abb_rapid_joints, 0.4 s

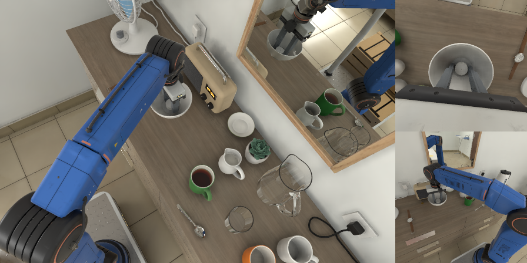R joints -32 3 91 -3 81 32, 778 229 102, 9 0 -100, 0 100 0, 43. Camera 507 -200 952, 31 31 -90, 83 -54 10
MoveAbsJ [-31.8,3.3,91.0,-2.7,81.4,32.1], vmax, fine, tool0;
g_MoveTo 43.4;

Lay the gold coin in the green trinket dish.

MoveAbsJ [-35.9,10.0,84.6,-4.9,78.2,36.7], vmax, fine, tool0;
g_MoveTo 41.4;
